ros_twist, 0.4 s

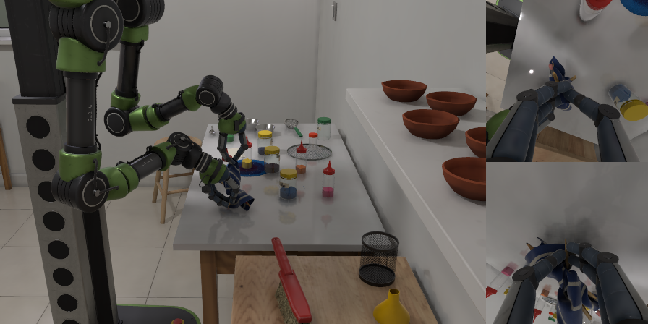R 356 54 39, 34 25 -91, -93 21 -29, 1, tips 0 -10 146, 12 8 147, -12 8 147. L 362 157 133, 1 -11 -99, 89 45 -4, 0, tips 0 4 142, 12 -3 144, -12 -6 145. Base. Camera 507 -1347 728, -7 93 -37, 100 7 -1

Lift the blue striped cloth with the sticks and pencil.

right_twist: {linear: {x: 0.000, y: 0.000, z: 0.000}, angular: {x: 0.00, y: 0.00, z: 0.00}}
right_gripper: {position: 0.000}
right_thumb: {thumb_x: 0.000, thumb_y: 0.000, thumb_z: 0.000}
right_index: {index_x: 0.000, index_y: 0.000, index_z: 0.000}
right_middle: {middle_x: 0.000, middle_y: 0.000, middle_z: 0.000}
left_twist: {linear: {x: 0.000, y: 0.000, z: 0.000}, angular: {x: 0.00, y: 0.00, z: 0.00}}
left_gripper: {position: 0.000}
left_thumb: {thumb_x: 0.000, thumb_y: 0.000, thumb_z: 0.000}
left_index: {index_x: 0.000, index_y: 0.000, index_z: 0.000}
left_middle: {middle_x: 0.000, middle_y: 0.000, middle_z: 0.000}
cmd_vel: {linear: {x: 0.000, y: 0.000}, angular: {z: 0.000}}
